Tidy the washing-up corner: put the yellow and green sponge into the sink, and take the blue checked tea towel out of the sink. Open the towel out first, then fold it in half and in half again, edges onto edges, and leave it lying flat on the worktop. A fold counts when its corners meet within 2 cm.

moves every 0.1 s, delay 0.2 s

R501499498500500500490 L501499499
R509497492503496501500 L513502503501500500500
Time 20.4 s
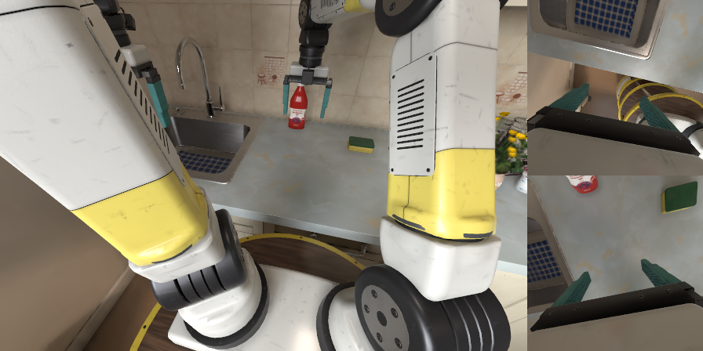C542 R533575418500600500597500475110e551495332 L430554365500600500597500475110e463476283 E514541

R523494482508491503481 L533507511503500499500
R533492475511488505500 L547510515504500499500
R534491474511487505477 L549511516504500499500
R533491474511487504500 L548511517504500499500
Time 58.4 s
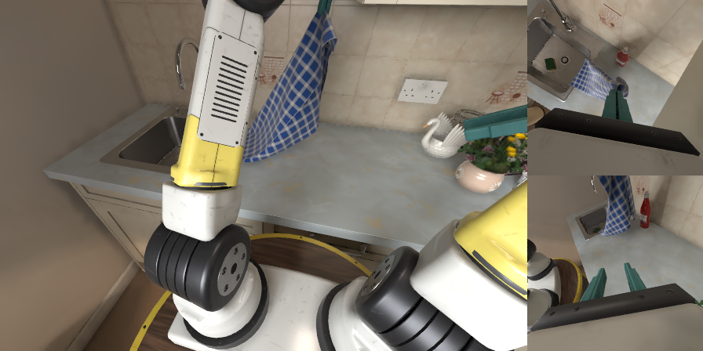C542 R610554354432557546556501583040e584482284 L538507423496594534599500510002e493494346 E514541

E465472
E446456
E445455
E463470
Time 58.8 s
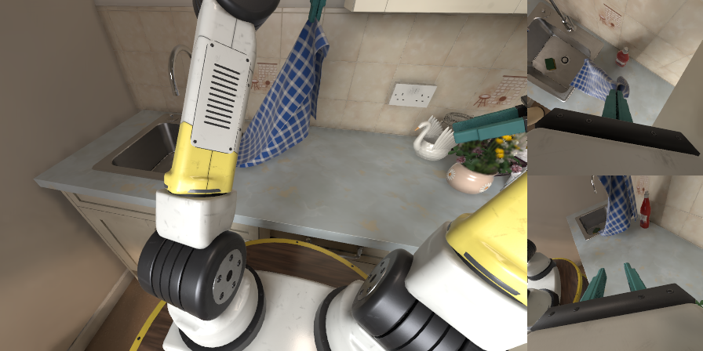C538 R600555362429557540550501587040e580483290 L522509425493594534598500518002e483495344 E509538

hold
hold
hold
hold
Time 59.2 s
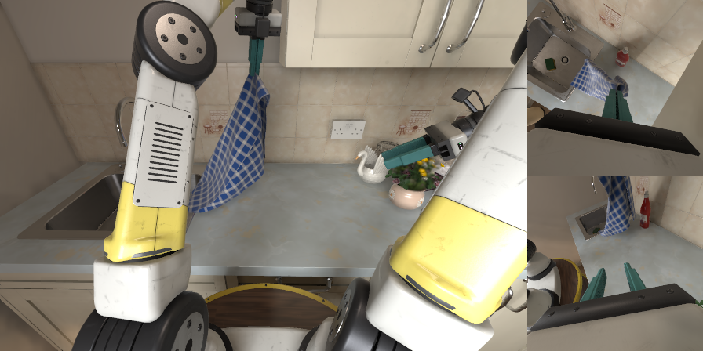C531 R577558375423557528535501594040e569486300 L491512425488594532594500534002e465498339 E500530

hold
hold
hold
hold
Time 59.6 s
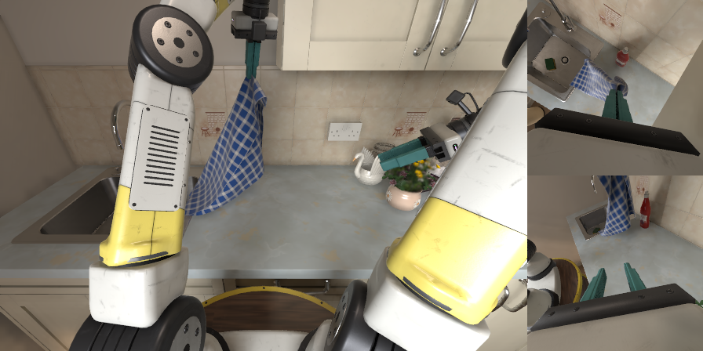C531 R577558375423557528535501594040e569486301 L490512424488594532594500534002e465498338 E500530

hold
hold
hold
hold
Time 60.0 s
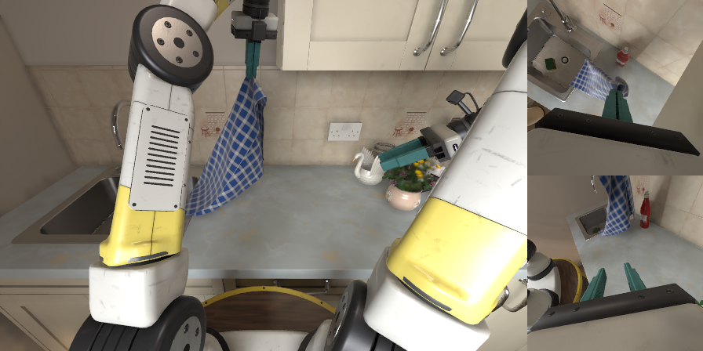C531 R577558375423557528535501594040e569486301 L490512424488594532594500534002e465498338 E500530

hold
hold
hold
hold
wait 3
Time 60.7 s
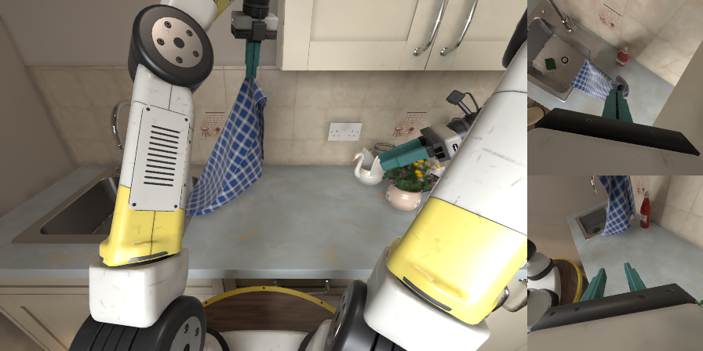C531 R577558375423557528535501594040e569486301 L490512424488594532594500534002e465498339 E500530

hold
hold
hold
hold
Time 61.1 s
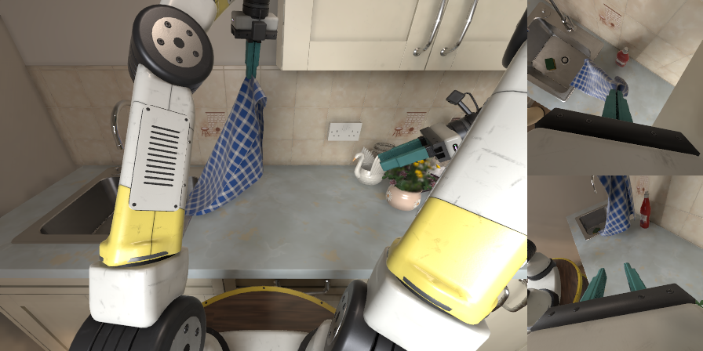C531 R577558375423557528535501594040e569486301 L490512424488594532594500534002e465498339 E500530

hold
R482492505503505502500
R464484512505509505500
R457481513505511506500
R458482514505512507500
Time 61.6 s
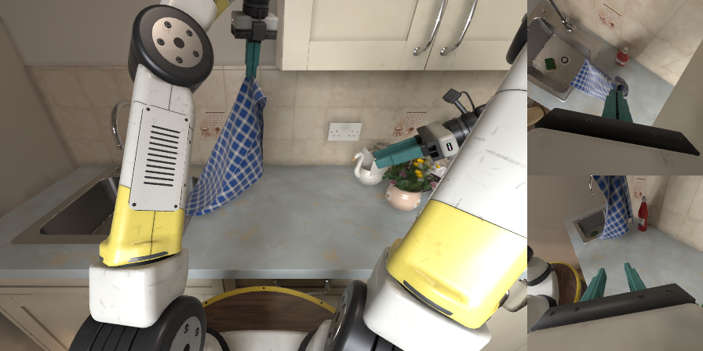C531 R569555378423553535541498591040e565484296 L490512424488594532594501534002e465498339 E500530

R459482514505512507500
R459481513505511507500
R459481513506511506500
R459481513506512506500
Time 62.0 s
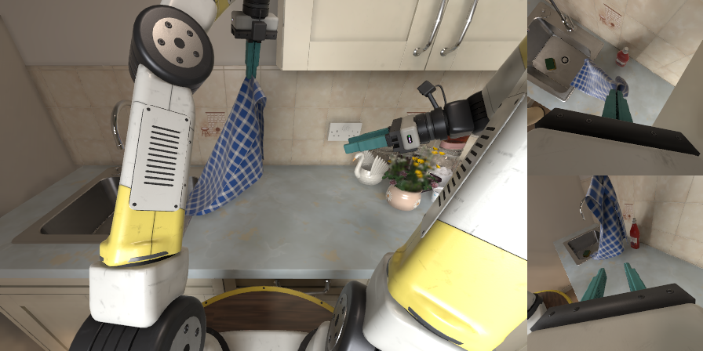C531 R552547384426542552556497583040e557481283 L490512425488594532594501534002e465498339 E500530

R459481513505512507500
R459481514505512507500
R459481514506512506500
R459481513506511506500
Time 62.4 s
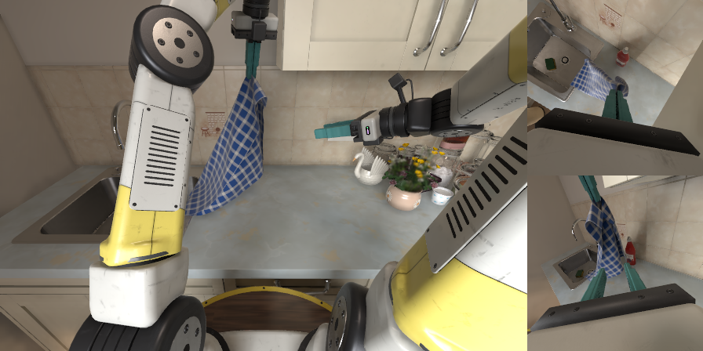C531 R534540391432530567570498571040e552481271 L490512425488594532594500534002e465498339 E500530

R460482513505511507500
R463483512505511506500
R477489506503507504500
R492496501
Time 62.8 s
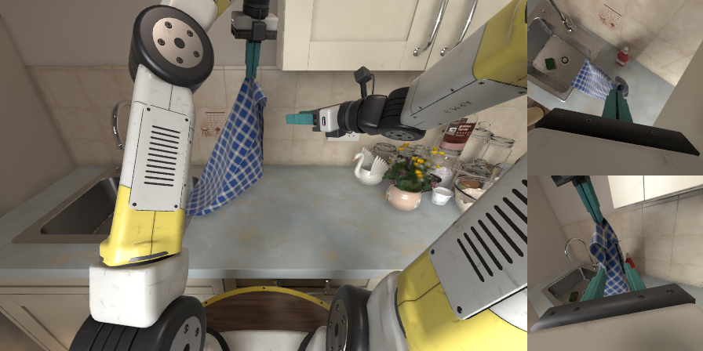C531 R517532397442519579581500559040e549482264 L490512425488594532594500534002e465498339 E500530

R499499499501501500500
hold
hold
hold
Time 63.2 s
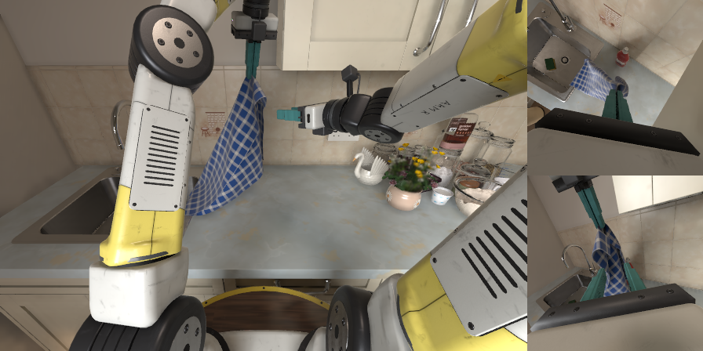C531 R515531398444517581582500557040e549482263 L490512425488594532594500534002e465498339 E500530

hold
R492495507502501501497
R484491516504502503500
R481491519504503503500
R482491519504503503500
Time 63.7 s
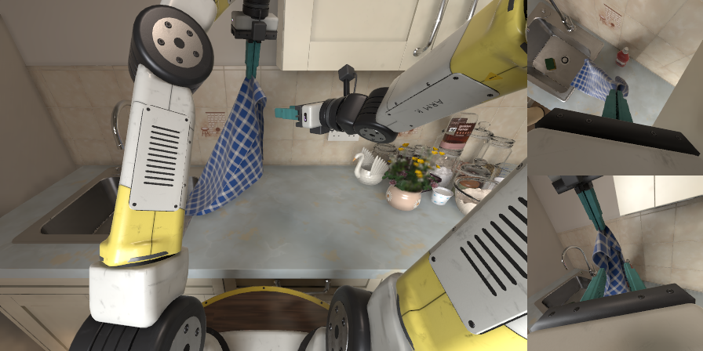C531 R512529402445514582583500556040e550481266 L490512425488594532594500534002e465498339 E500530

R482492519503503502500
R483494519502502501495
R485496519
R487498518
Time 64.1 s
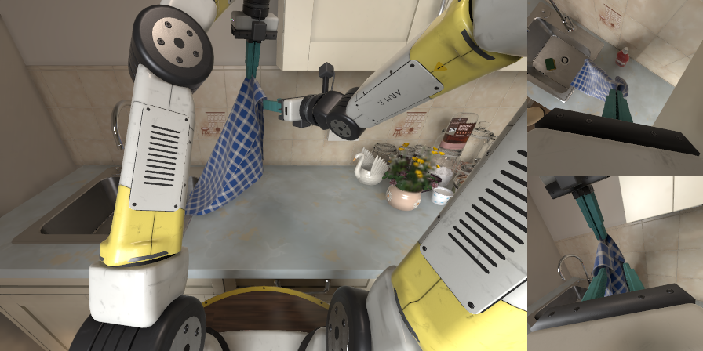C531 R504526411448509585585500552032e550480275 L490512425488594532594500534002e465498339 E500530

R489499515
R492499511
R495499505
hold
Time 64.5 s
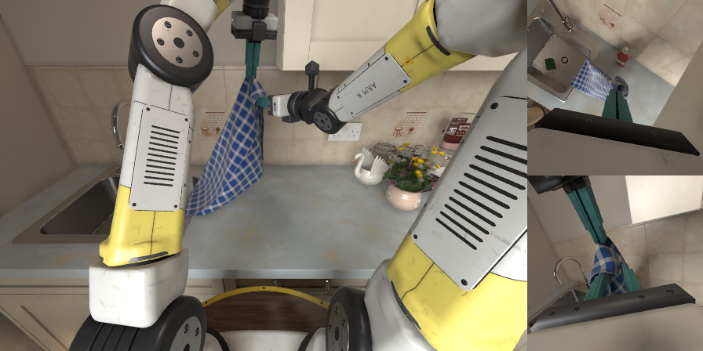C531 R499526418448509585585500552032e551480283 L490512425488594532594500534002e465498338 E500530

hold
R500499498500500500468
hold
R500499499
hold
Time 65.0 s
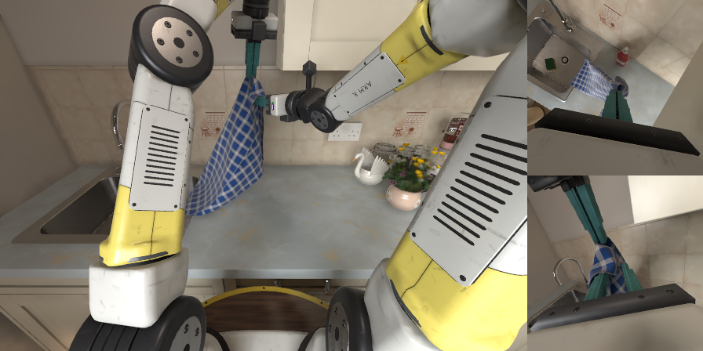C531 R499526419448509585585500552032e551480284 L490512425488594532594500534002e465498339 E500530

hold
hold
hold
hold
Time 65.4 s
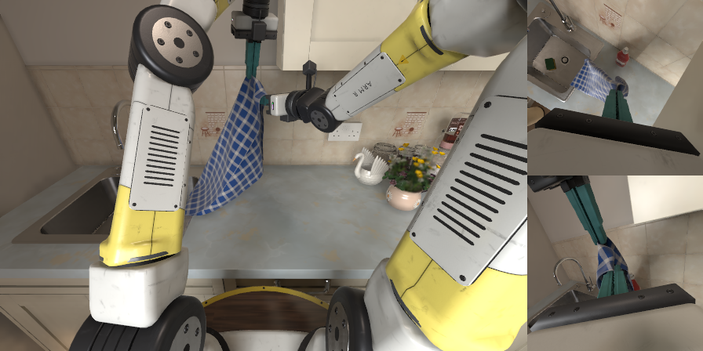C531 R499526419448509585585500552002e551480284 L490512425488594532594500534002e465498339 E500530

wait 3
L498503498500500500511
L496506497500500500524
L495507496
L496507496501500500538
L496507497
R503500498501499499500 L493507495500501500500
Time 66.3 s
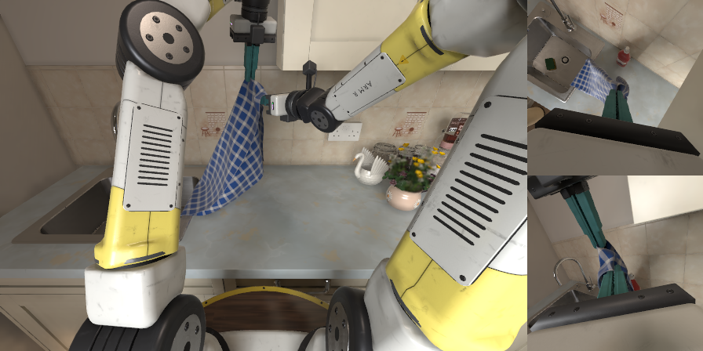C531 R499526419448509585585500552002e552480284 L489514424488594532594501534019e460495335 E500530

R516503495500497493500 L480508484498506500500e472491482
R531506491499494487500 L467509472497512500500
R537507488499493484500 L462512465496514500500
R539509488499493483500 L465517466496514500500
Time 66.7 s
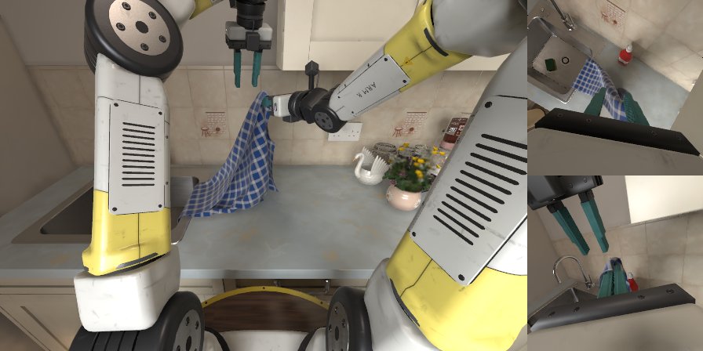C531 R504527417446513583583494555002e552480281 L483518419489594532596501528040e449491325 E500530

R539510489499493483500 L472527471496514500503
R539510489499493483500 L479537475496514500500
R539510489499493483500 L487544479496513500500
R539509489499493483500 L493547482496513500504
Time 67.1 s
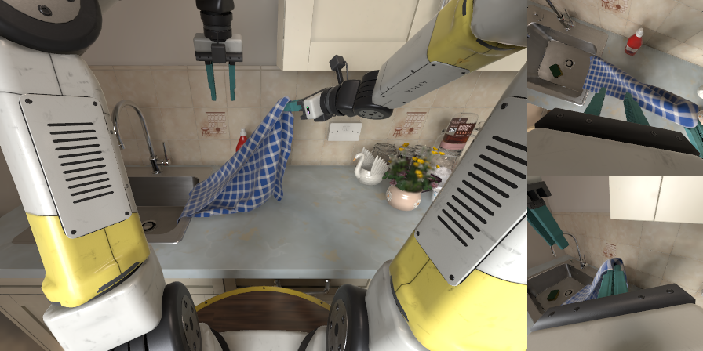C530 R521531413442528577573475564002e552480279 L469528407495596528600503507040e442484305 E500530

R539509489498493483500 L496549484496514501500
R539509489498493483500 L496549484496514501500
R539509489499493483500 L496548484496514500500
R539509489499493483500 L495548484496514500500
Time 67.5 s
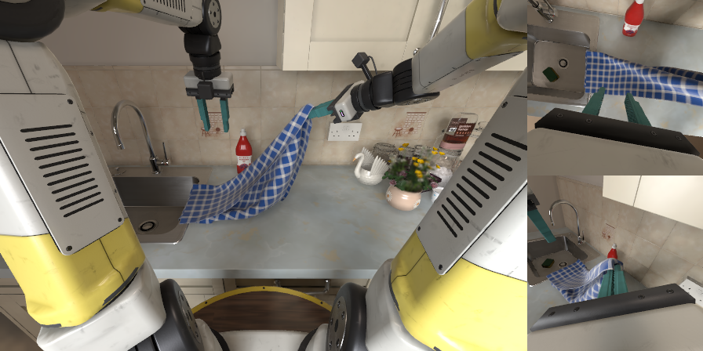C531 R538536408444544570558460571002e553481280 L466550399500597523599504485044e443482298 E500530

R539509489499493483500 L495549484496514500500
R539509489499493483500 L495549485496513500500
R538508489499493483500 L496548485496513501500
R535508490499494485500 L496548484497514501500
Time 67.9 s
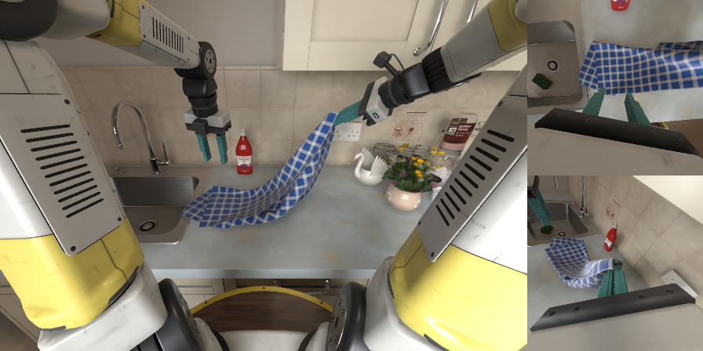C531 R556540404450559564538449577002e555481282 L464572393504599517594502465044e441483299 E500530

R529506492499495488500 L496549484497514500500e483508517
R521504494499496491500 L496545485497513500500
R510502496500498495500 L497527491498508500500
R502500498 L499508496
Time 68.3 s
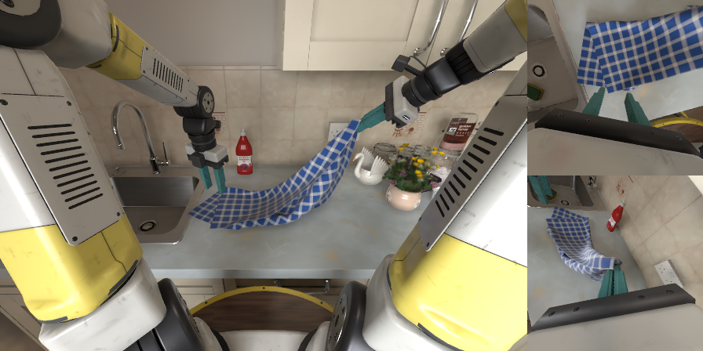C531 R570543400458569559520444581002e556481285 L462594387506599510584500446044e435486305 E500530

hold
hold
hold
hold
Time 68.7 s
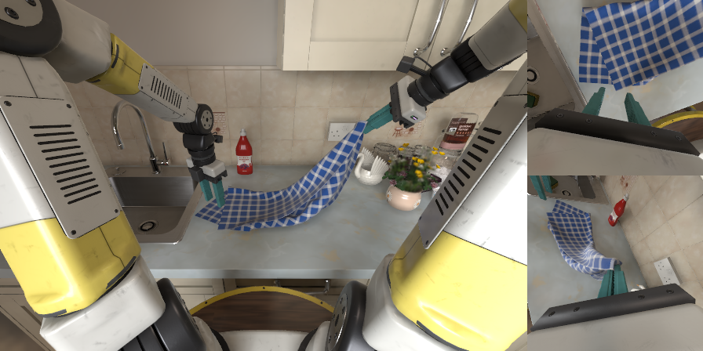C531 R572544400459570558517444581002e557481284 L462598385506599509582500442044e434486306 E500530

hold
L501499500
hold
hold
hold
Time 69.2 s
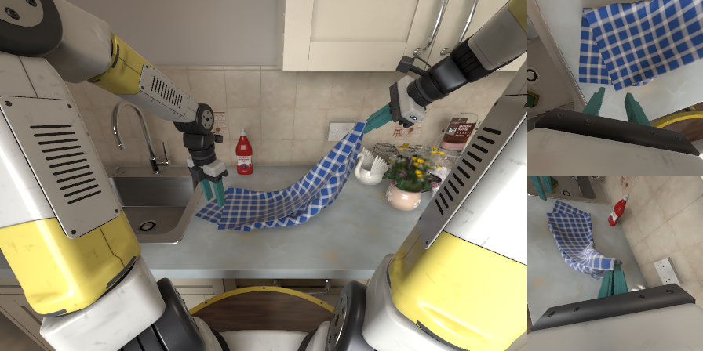C531 R572544400459570558518444581002e557481284 L462598386506599509582500442044e434486307 E500530

E500508
E500529
E500551
E500560
E500547
hold
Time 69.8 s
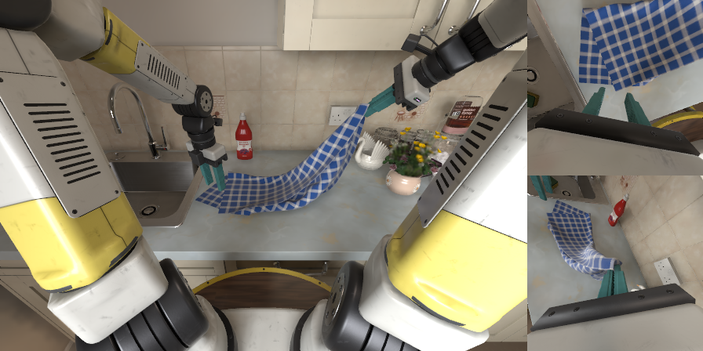C538 R572541402459570558518444581002e557478286 L462595387506599509582500442044e434483308 E500538

hold
hold
hold
hold
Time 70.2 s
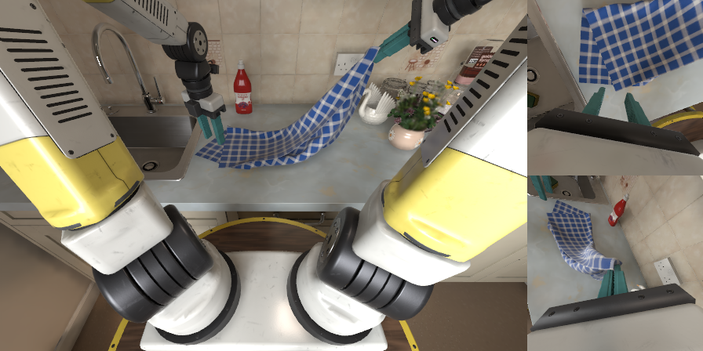C545 R572538403459570558518444581002e557476288 L462592389506599509582500442044e434481310 E500545

hold
L503516500498504502500
L507533501496508504500
R500500499 L508539502495509504500
L508537501495508504500
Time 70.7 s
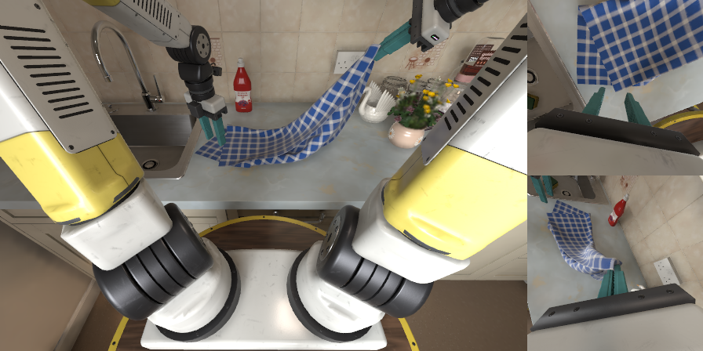C545 R572538404459570558518444581002e557476288 L463600390504600505578500438044e432484318 E500545

L505533500497505503500
L502527499
L501519499
L500512499
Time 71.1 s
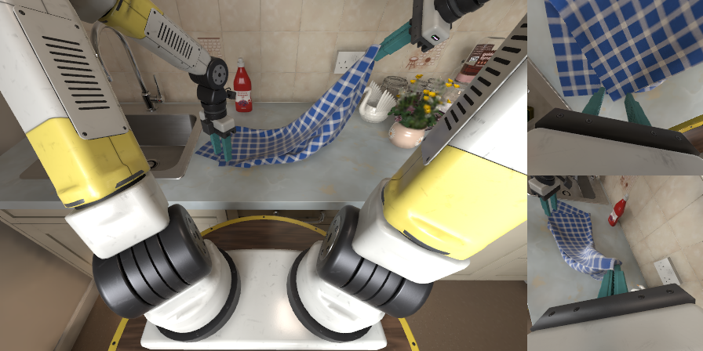C546 R572538403459570558518444581002e556476288 L466615390500600500573500432044e430491331 E500545

L500506499
hold
L500500499
hold
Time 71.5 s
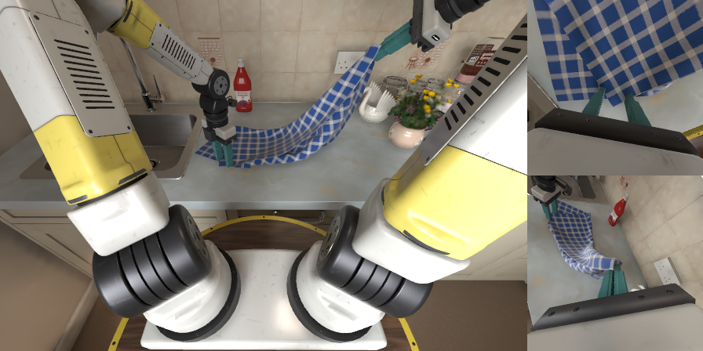C546 R572538403459570558518444581002e556476288 L466618390500600500573500432044e430493334 E500545

L500500499500500500490
L500500500500500500490
L500500500500500500490
hold
L500500499501500500490
hold
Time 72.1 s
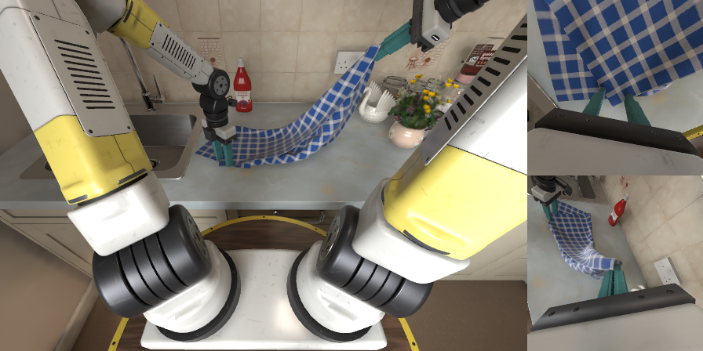C546 R572538403459570558518444581002e557476288 L466618390500600500573500432035e430493334 E500545

hold
hold
L499500499500500500494
hold
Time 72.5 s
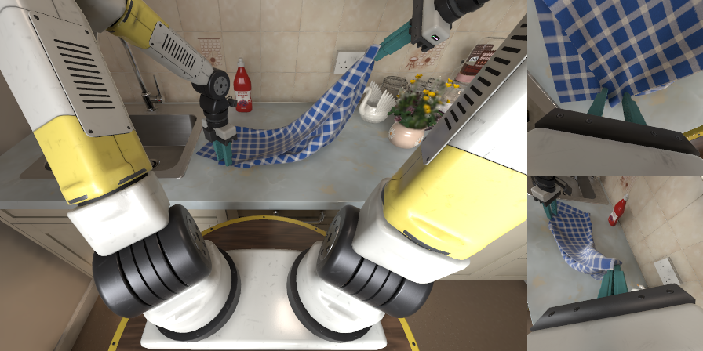C546 R572538403459570558518444581002e556476288 L466618390500600501573500432034e430492334 E500545

L500500500
hold
L500500500500500500491
hold
L500500499500501500503
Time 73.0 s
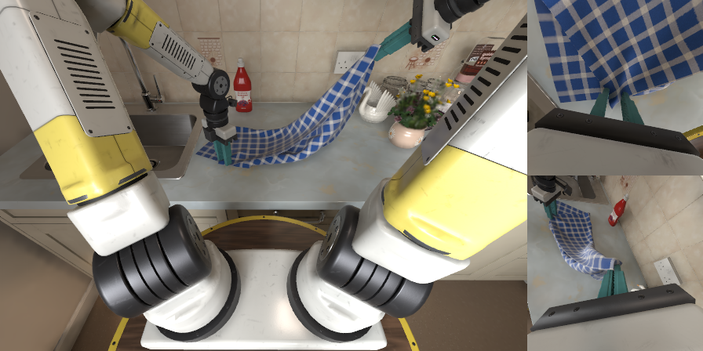C546 R572538403459570558518444581002e557476288 L466618390500600500573500432020e430493334 E500545

hold
L500500499500500500494
hold
L500500500500500500490
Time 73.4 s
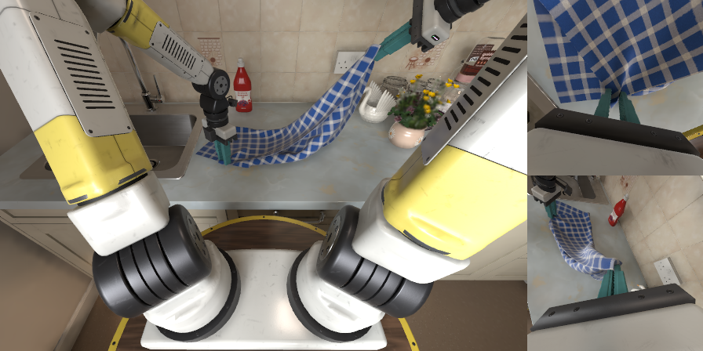C546 R572538403459570558518444581002e557476288 L466618390500600500573500431020e430493334 E500545

hold
hold
hold
L499500499500500500495
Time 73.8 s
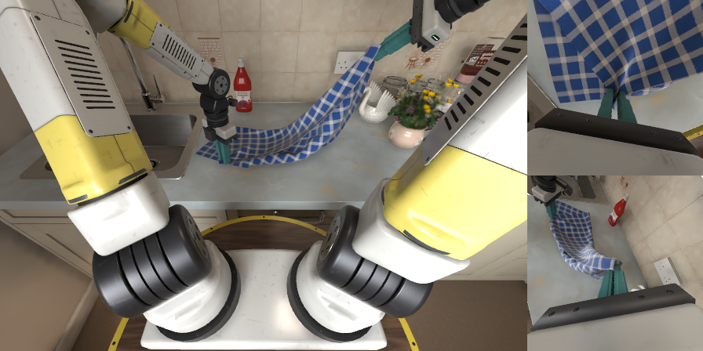C546 R572538403459570558518444581002e557476288 L466618391500600500573500431012e430493334 E500545

hold
L500500499500500500504
hold
L500500499501500500495
hold
L500499499500500500500
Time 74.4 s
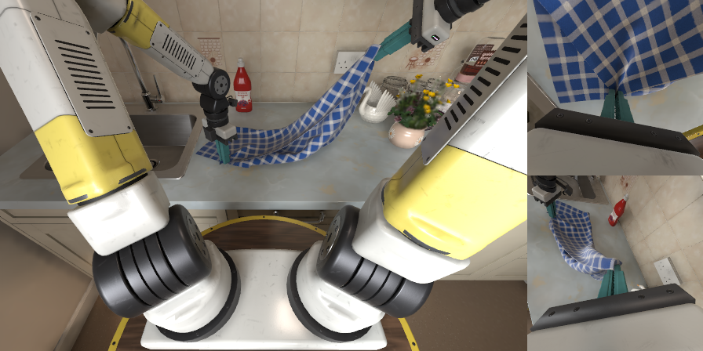C546 R572538403459570558518444581002e557476288 L466618391500600500573500431005e430493334 E500545

hold
L500500500
Le497503503
hold
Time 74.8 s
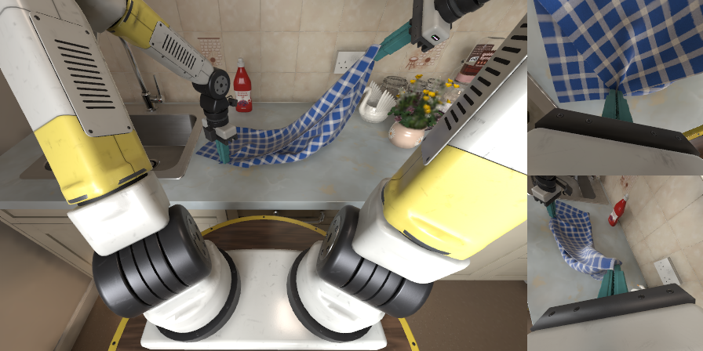C546 R572538403459570558518444581002e556476288 L466618391500600500573500431003e430493334 E500545

hold
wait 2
L500500499
Le507498501
Le512496501
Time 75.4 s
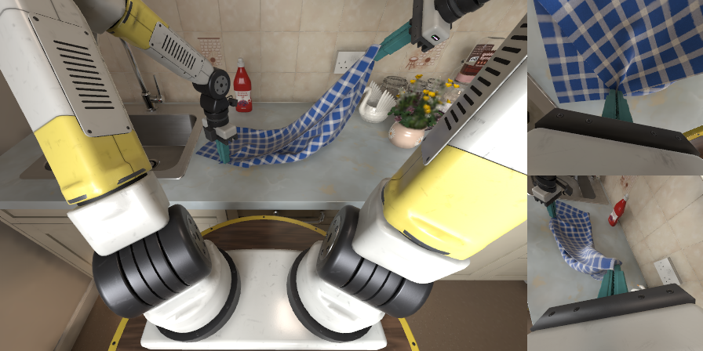C546 R572538403459570558518444581002e556476288 L466618391500600500573500431003e429493334 E500545

R501497496500500499500 L500496499
R504493487498500497500 L499487497501501500500
R506488478497500496500 L497475494501502500500
R508486474497500496500 L495462491502503500500
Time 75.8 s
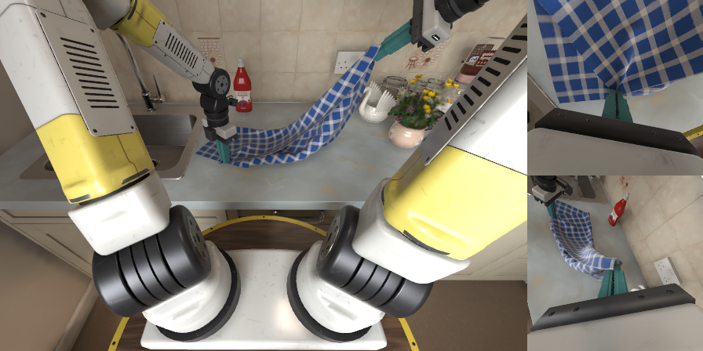C546 R572538402460571558517444581002e556475286 L466617391500600500573500431003e432490331 E500545

R509486474497500496500 L495454489502504500500
R509486475496500496500 L494452487501505500500
R508486476496500496500 L493452485501505500500
R508487476497500496500 L492453482502504500500
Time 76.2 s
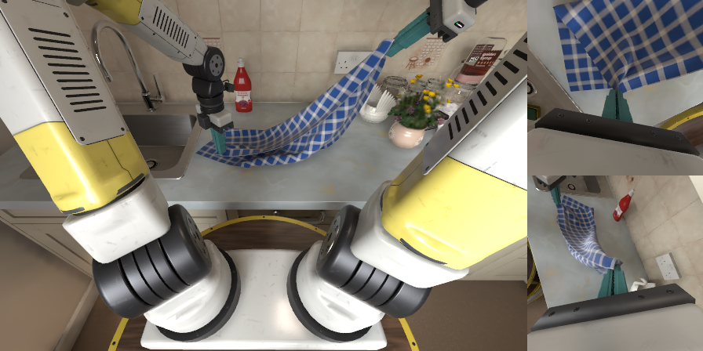C545 R576532392465576555514447583002e552475279 L465600387500600504569502428003e436482315 E500545

R508487475497500496500 L491454479502504500500
R508487474496500496500 L490455478501505500500
R508486475496500496500 L490456477501505501500
R508486476497500496500 L490456477501504501500
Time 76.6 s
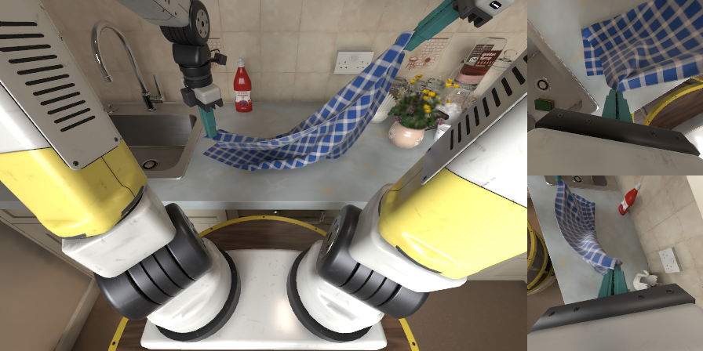C545 R579526381470581551511450586002e549475274 L461579379501600507564505423003e448475293 E500545

R508487475497500496500 L490456477501504500500
R508487475496500496500e492500495 L489456477502504500500
R507486475496500496500 L489456476502504500500
R507486475497500496500 L489456476501505500500
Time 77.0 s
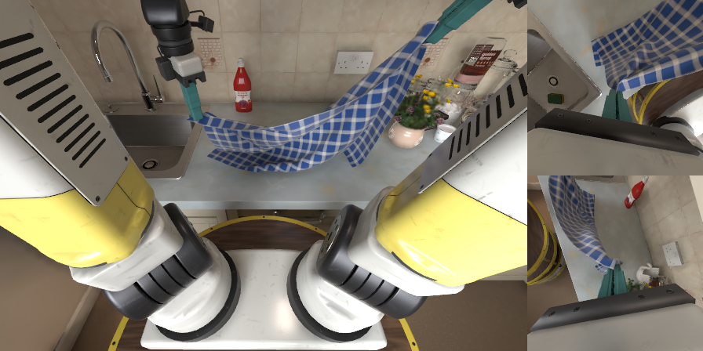C545 R583520371475585547509454588002e546475270 L457560370501600509559507419003e460474275 E500545

R508487475497500496500 L489456476501505500500
R508487475496500496500 L489456477501504500500
R508487475496500496500 L489456477501504500500
R508486476496500496500 L488457477501504500500
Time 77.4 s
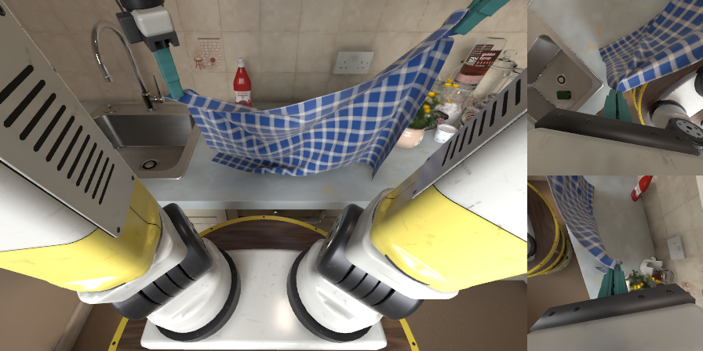C545 R587515360480588542506458591002e544476267 L453540360502599513553510416003e466476263 E500545

R508486475496500496500 L488456477501504500500e494503486
R508487475497500496500 L489456477501504501500e491503489
R507487475497500496500 L488456477501504501500e495502492
R508486475496500496500 L488456477502504500500
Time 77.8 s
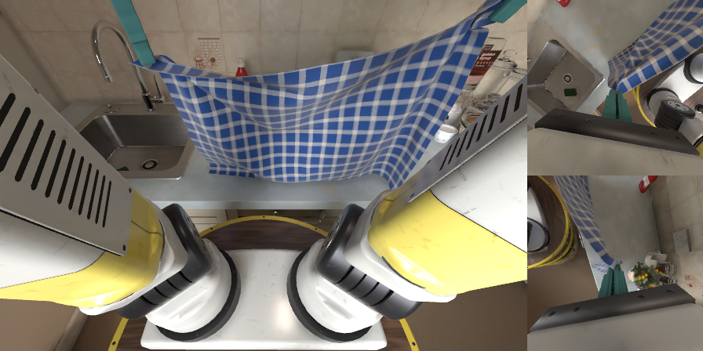C545 R590509350486592537504463593002e542476265 L448521350503599515547512413003e465478257 E500545

R507488478497500496500 L490462480501504500500
R503493487498500498500 L494479488500502500500
R501498495
hold
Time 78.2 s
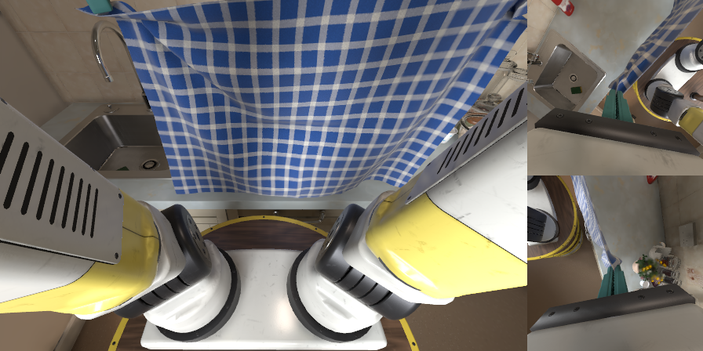C545 R593504341491594534502466594002e541476263 L444504341503598518542515410003e464479256 E500545

hold
hold
hold
L499500498
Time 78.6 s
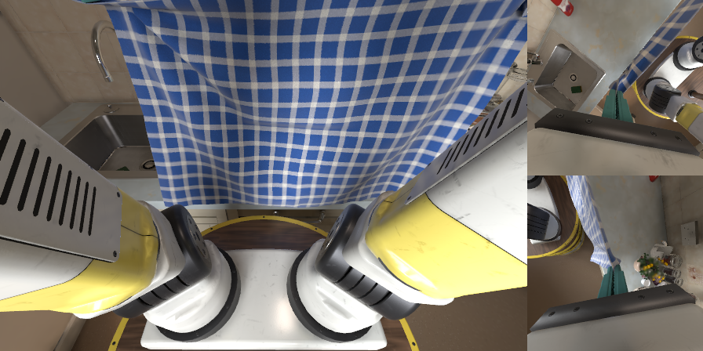C545 R594504340491594533502467594002e541476264 L444504341503598517542514410003e464478256 E500545

hold
hold
hold
hold
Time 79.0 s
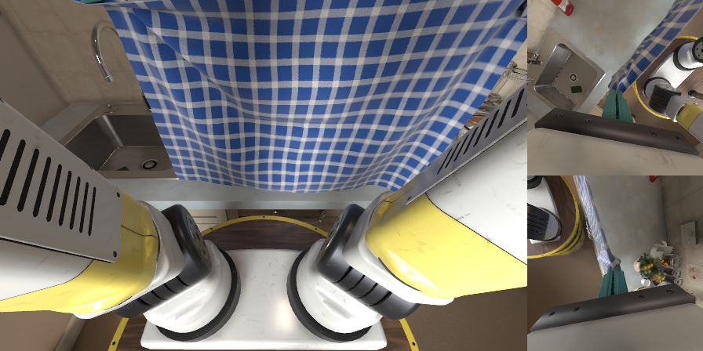C545 R593504340491594533502467594002e541476264 L444504341503598517542514410003e464479256 E500545

hold
hold
hold
hold
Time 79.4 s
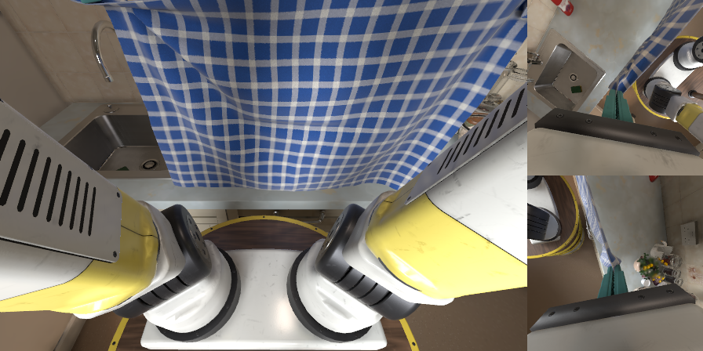C545 R593504340491594533502467594002e541476264 L444504341503598517542514410003e464479256 E500545

hold
hold
hold
hold
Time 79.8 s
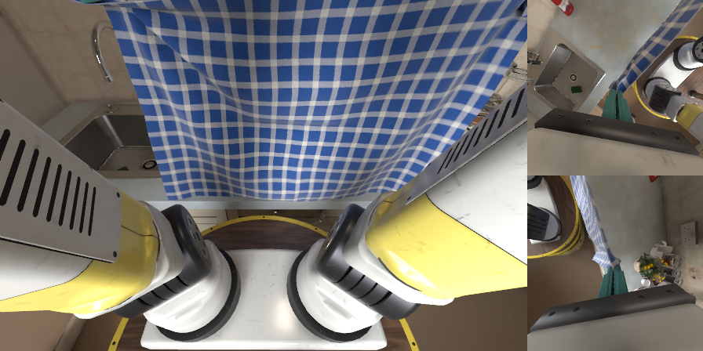C545 R593504340491594533502467594002e541476264 L444504341503598517542514410003e464479256 E500545

hold
hold
hold
hold
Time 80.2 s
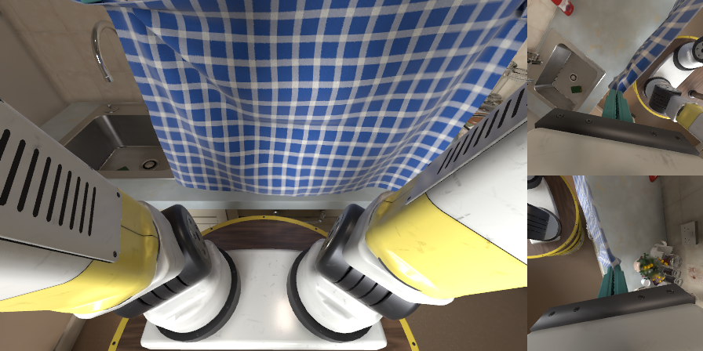C545 R593504340491594533502467594002e541476264 L444504341503598517542514410003e464479256 E500545

hold
hold
hold
hold
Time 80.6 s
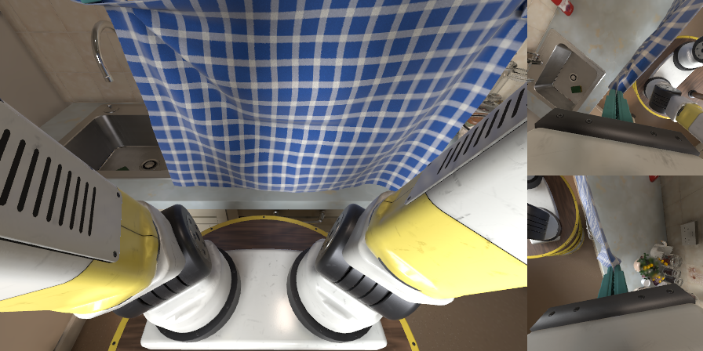C545 R593504340491594533502467594002e541476264 L444504341503598517542514410003e464479256 E500545

hold
hold
hold
hold
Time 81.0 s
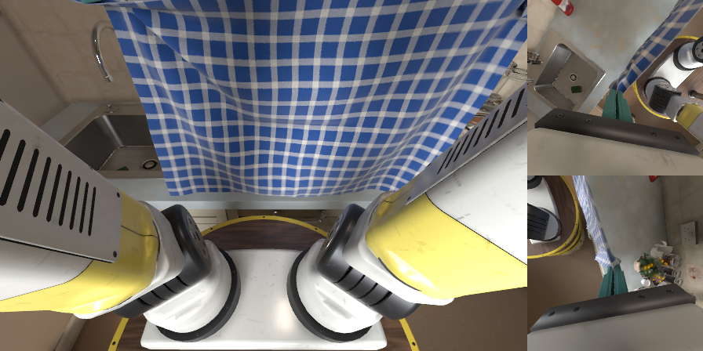C545 R593504340491594533502467594002e541476264 L444504341503598517542514410003e464479256 E500545

hold
hold
hold
hold
